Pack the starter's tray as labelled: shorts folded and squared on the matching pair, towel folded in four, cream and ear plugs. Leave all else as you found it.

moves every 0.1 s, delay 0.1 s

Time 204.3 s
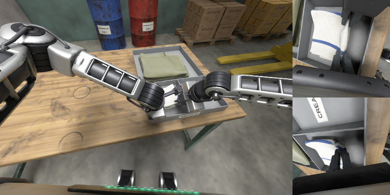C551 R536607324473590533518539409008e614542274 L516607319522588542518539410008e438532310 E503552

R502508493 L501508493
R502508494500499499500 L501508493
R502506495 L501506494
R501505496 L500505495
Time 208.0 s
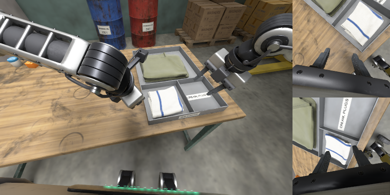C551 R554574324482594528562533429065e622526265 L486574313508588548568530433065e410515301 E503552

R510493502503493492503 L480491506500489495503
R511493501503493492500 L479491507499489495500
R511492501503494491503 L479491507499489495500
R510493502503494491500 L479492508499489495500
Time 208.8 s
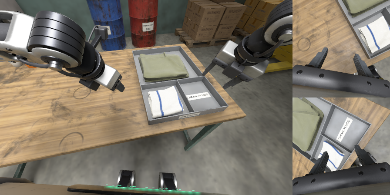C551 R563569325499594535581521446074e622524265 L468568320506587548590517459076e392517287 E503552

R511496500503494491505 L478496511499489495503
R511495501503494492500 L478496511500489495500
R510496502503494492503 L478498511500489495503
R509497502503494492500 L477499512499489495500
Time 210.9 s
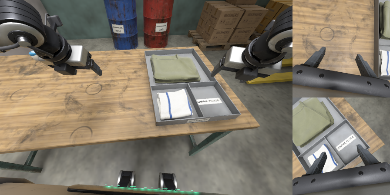C551 R573566326517588545594500466085e623523264 L445565331502588548600500495085e379522270 E503552

B500500553
B500500557
B500500561
R499500500 B500500565
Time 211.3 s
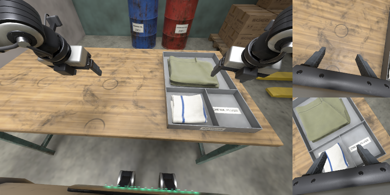C551 R573566326517588545594499466085e622523265 L445565331502588548600500495085e379522269 E503552

L499500500 B500500569
B500500573
B500500576
B500500578
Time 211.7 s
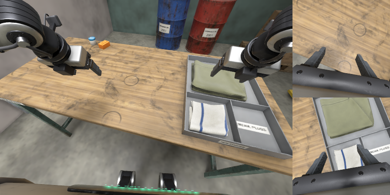C551 R572566326517588545594499466085e622523266 L445565331502588548600500495085e378522268 E503552

B500500580
B500500582
B500500583
B500500584
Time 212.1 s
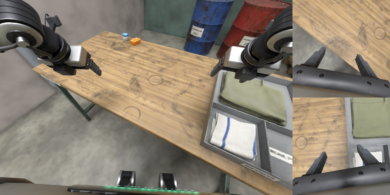C551 R572566326517588545594499466085e622523266 L445565331502588548600500495085e378522268 E503552

B500500585
B500500585
B500500585
B500500584
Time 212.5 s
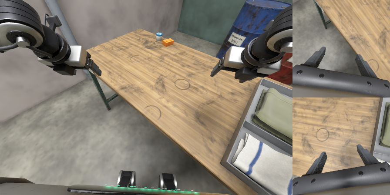C551 R572566326517588545594499466085e622523266 L445565331502588548600500495085e378522268 E503552

B500500582
B500500581
B500500579
B500500577
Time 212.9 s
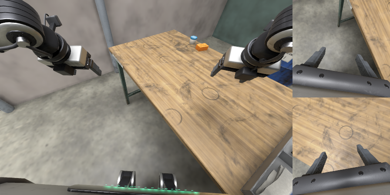C551 R572566326517588545594499466085e622523266 L445565331502588548600500495085e378522268 E503552

B500500574
B500500570
B500500567
B500500563
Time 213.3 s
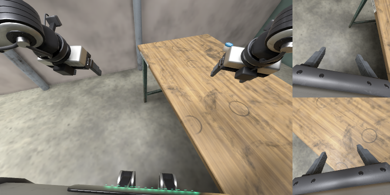C551 R572566326517588545594499466085e622523265 L445565331502588548600500495085e379522269 E503552

B500500559
B500500554
B500500550
L501500500 B500500545
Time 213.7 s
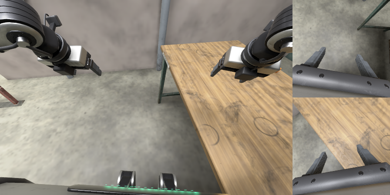C551 R572566326517588545594499466085e623523264 L445565331502588548600500495085e379522270 E503552

R501500500 B500500539
B500500534
B500500529
R500500499 B500500523
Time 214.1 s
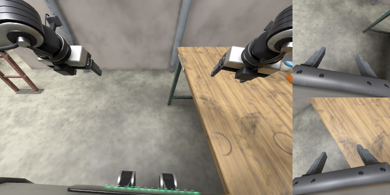C551 R573566326517588545594499466085e623523263 L445565331502588548600500495085e379522271 E503552

B500500516
R501500499 L501500501 B500500510
B500500505
hold
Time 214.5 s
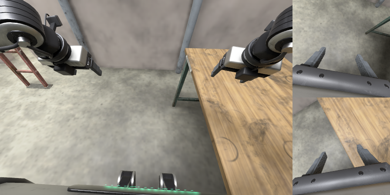C551 R573566326517588545594499466085e624523261 L445565332502588548600500495085e380522272 E503552

hold
hold
B503500500
B508500499
B516500497
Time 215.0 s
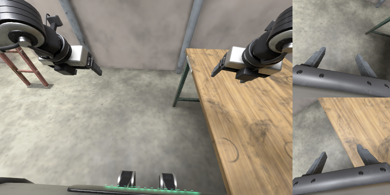C551 R573566326517588545594500466085e624523262 L445565332502588548600500495085e380522273 E503552

B523500496
B530500495
B536500493
B543500492
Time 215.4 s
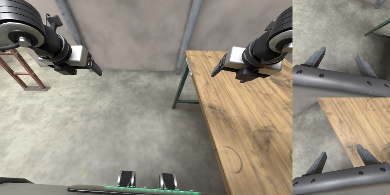C551 R573566326517588545594500466085e624523262 L446565332502588548600500495085e380522273 E503552

B548499491
B553499490
B557499489
B562500489
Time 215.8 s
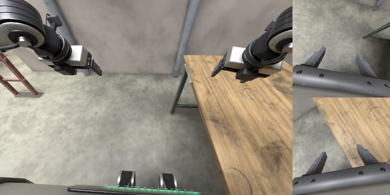C551 R573566326517588545594500466085e624523262 L445565332502588548600500495085e380522273 E503552

B565500488
B568499488
B569499487
B571499487
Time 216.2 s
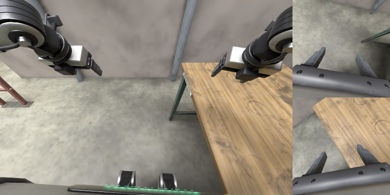C551 R573566326517588545594500466085e624523261 L445565332502588548600500495085e380522273 E503552

B572499487
B572499487
B570499487
B569499487
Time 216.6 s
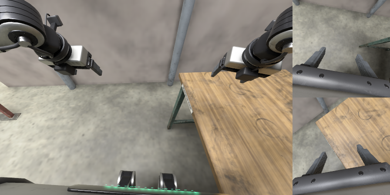C551 R573566326517588545594500466085e624523261 L445565332502588548600500495085e380522272 E503552

B567499487
B564499488
B560500489
B556500490
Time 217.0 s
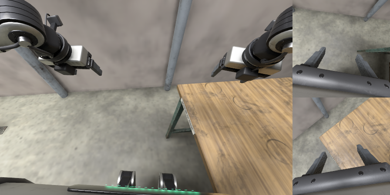C551 R573566326517588545594500466085e624523261 L445565332502588548600500495085e380522272 E503552

B551500490
B546499491
B540499493
B534500494
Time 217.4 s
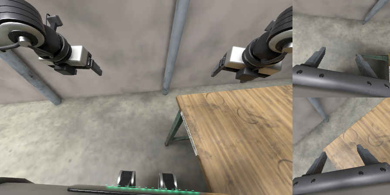C551 R573566326517588545594500466085e624523261 L445565332502588548600500495085e380522272 E503552

B527500495
B521500496
B514500498
hold
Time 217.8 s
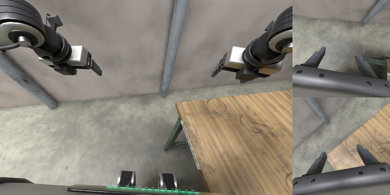C551 R573566326517588545594500466085e624523261 L445565332502588548600500495085e380522272 E503552

hold
hold
hold
hold
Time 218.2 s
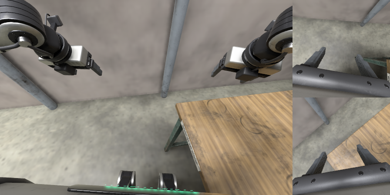C551 R573566326517588545594500466085e624523261 L445565332502588548600500495085e380522273 E503552

E497499
E481495
E454488
E421479
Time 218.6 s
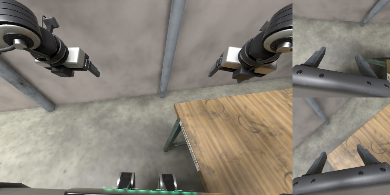C550 R566566330513588546596500473085e621523270 L438566327499588548600500502085e378522264 E499550

E391471
E367464
E353460
E349459
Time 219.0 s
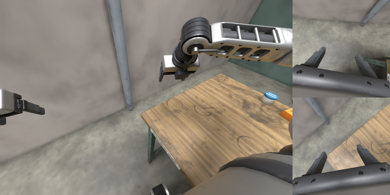C542 R507569348489588546597500525085e585526323 L398569281475588541585500552085e377525196 E469542

E356461
E373466
E399473
E433482
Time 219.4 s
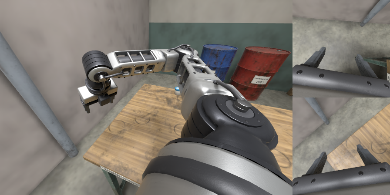C533 R441573331465588533568500574085e520530353 L386572216457588520543500590085e415528133 E436533

hold
hold
hold
hold
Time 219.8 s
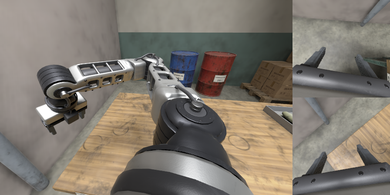C531 R428573323461588528558500581085e504531354 L388573201454588515532500595085e428529123 E428532

hold
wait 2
R505501508500502500500
R510502517500504500504
R513502522500505500500
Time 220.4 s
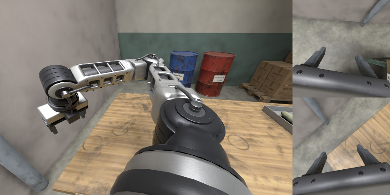C531 R430574326462588529560499580089e508531355 L388573201454588515532500595085e428529123 E428532

R514502524501505501497
R517502526501506501500
R519503528500507500500
R520504530500508500500
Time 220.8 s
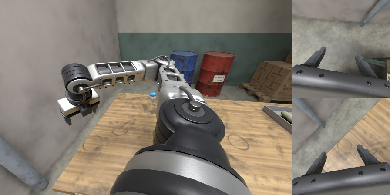C531 R437575337464587533567500574086e520533355 L388573201454588515532500595085e428529123 E428532

R521505532501508500500
R522505534501508500500
R523505536501508501505
R524506537501509501500
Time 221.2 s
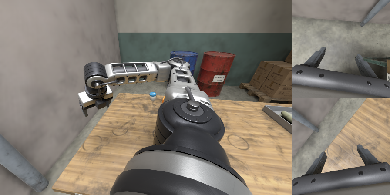C531 R447577352468587538576499565091e533535353 L388573201454588515532500595085e428529123 E428532

R526506537501509500500
R527505537501509500500
R529506538501510501500e526503489
R529506539501510501500
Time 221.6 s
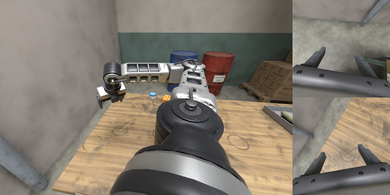C531 R459579369473586543584499554091e546535349 L388573201454588515532500595085e428529123 E428532

R528507540500510501500
R528508540500510500500e516503492 Le499500500
R528509540501510500500
R527509539502510501500
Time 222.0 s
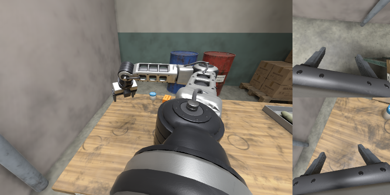C531 R471583386479586547591500541091e553537345 L388573201454588515532500595085e427530123 E428532

R529511537501509500500
R529511536501508500500
R529511536501508500505
R528511536502508500500e504502497
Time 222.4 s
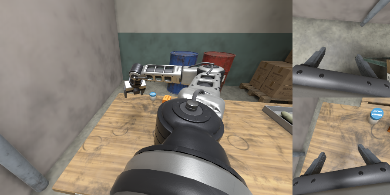C531 R484588402485585551596500528096e556536343 L388573201454588515532500595085e427530123 E428532

R528511535502507500500
R525511534501507500497
R523512532501507500500
R522511530501506501500
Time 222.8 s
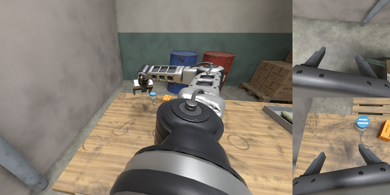C531 R495593417491584553598499518093e555536343 L388573201454588515532500595085e427530123 E428532

R523511528501506500500
R523510527501506500500
R521509525501506500500e492504504
R519509523501505500504 Le500497500
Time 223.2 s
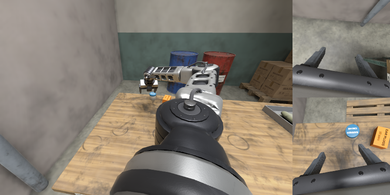C531 R505597429495584555600500509093e553536345 L388573201454588515532500595085e427530123 E428532

R516508522501504500500e490502505
R515508519501504500500
R513507515501504500500
R508503509
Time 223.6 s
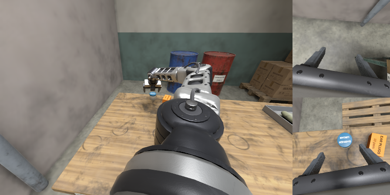C531 R511601438499583556600500503097e548537347 L388572201454588515532500595085e428530123 E428532

hold
R500500500501500500503
hold
R500500500500500500495
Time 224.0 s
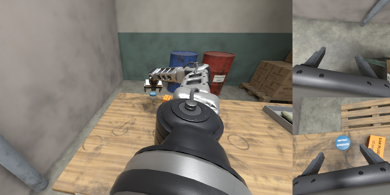C531 R512601439499582557600500502100e548537347 L388573201454588515532500595085e427530123 E428532

hold
R500500500
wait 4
R501501500
hold
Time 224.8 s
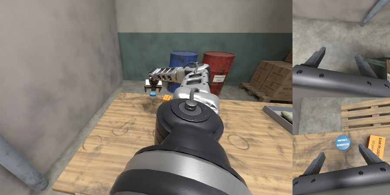C531 R512601439499583556600500502095e548537347 L388573201454588515532500595085e427530123 E428532

hold
hold
R500506504500500500503
R500512508500500500497
R500517512
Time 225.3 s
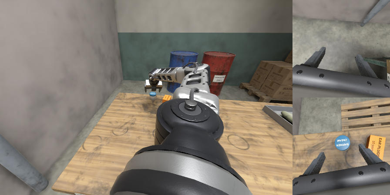C531 R512603440499583556600500502094e545537349 L388573201454588515532500595085e427530123 E428532

R501519513499500500497
R501521514
R501522514
R502521513
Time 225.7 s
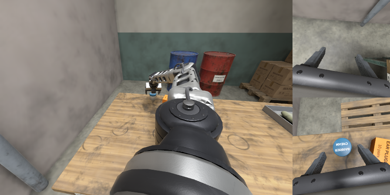C531 R513612445499583556600500502089e533538353 L388573201454588515532500595085e427530123 E428532

R503519511501500500496
R503517510
R502514509
R500508505
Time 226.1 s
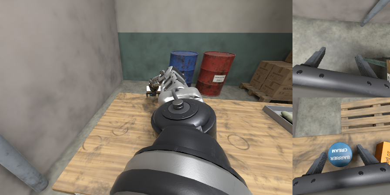C531 R514620450499583556600500502085e522546354 L388573201454588515532500595085e427530123 E428532

hold
hold
hold
R500501500500500500495
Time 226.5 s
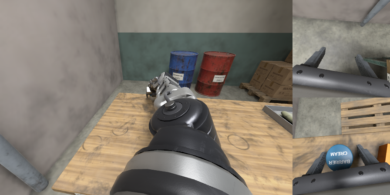C531 R514621451499583556600500502085e520548354 L388573201454588515532500595085e427530123 E428532

hold
R500500500500500500495
hold
R500500500500500500495
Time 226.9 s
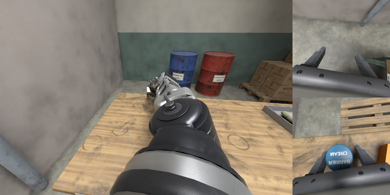C531 R514621451499583556600500502075e520548354 L388573201454588515532500595085e427530123 E428532

hold
R500500500500500500495
hold
R500500500500500500495
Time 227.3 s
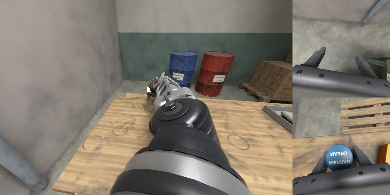C531 R514621451499583556600500502065e520548354 L388573201454588515532500595085e427530123 E428532

hold
R500500500500500500495
hold
R500500500500500500495
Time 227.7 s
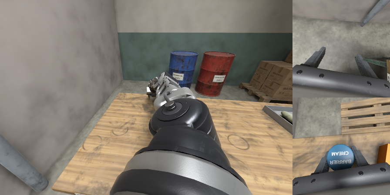C531 R514621451499583556600500502055e520548354 L388573201454588515532500595085e427530123 E428532

hold
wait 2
R500491499
R500482497
R501478493
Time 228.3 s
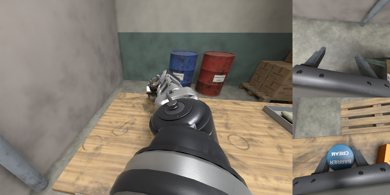C531 R514618451499583556600500502055e524543354 L388573201454588515532500595085e428530123 E428532

R499479491
R497478489499499500500
R494476487499498500500
R492476483500498500500e532494490
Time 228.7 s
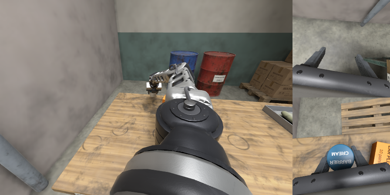C531 R513608446498583555600500504055e538538352 L388573201454588515532500595085e427530123 E428532

R490477479501497500500
R488478474501496500500
R486479471500496500500
R485482469500496499500
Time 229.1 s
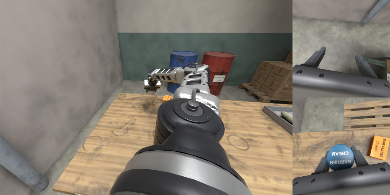C531 R507599435495582556600500508055e551537346 L388573201455588515532500595085e427530123 E428532

R483485468500495499500
R481487468499494500500
R479488469499493500500
R476489468499493500500
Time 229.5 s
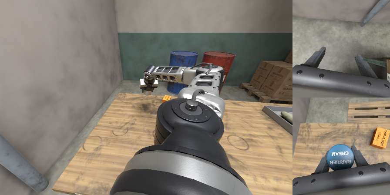C531 R499592421491582556599500517055e557536342 L388573201454588515532500595085e427530123 E428532

R474490467499493500500
R472490465500492500500
R470490463500492500500
R469491463499492500500
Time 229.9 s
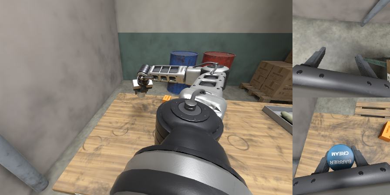C531 R487588406484582555596500527055e559535341 L388573201454588515532500595085e427530123 E428532

R469493464499492500500
R470495465499492500500e493503505
R471496465500492500500
R470496464500492500500
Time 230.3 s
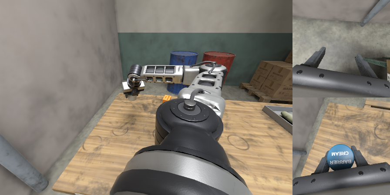C531 R474584390478582552592500539055e556535343 L388573201454588515531500595085e427530123 E428532

R471497464500492500500
R473497465499491500500
R475495465499491500500
R475495464500491500500
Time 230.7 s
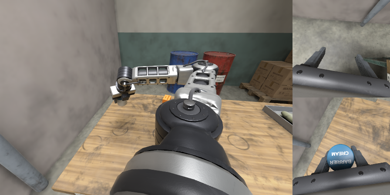C531 R462583375472583549586500550055e550535346 L388573201454588515532500595085e427530123 E428532

R475497464500491500500
R475497466500491500500
R477497467500492500500
R478497469500492500500
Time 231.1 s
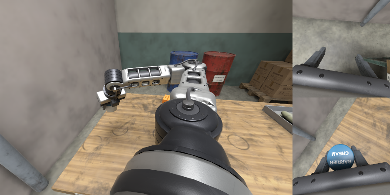C531 R452581359466583545579500561055e541535350 L388573201454588515532500595085e427530123 E428532

R478497472500492500500
R478498473499493500500
R479499473499493500500
R480499474500493500500
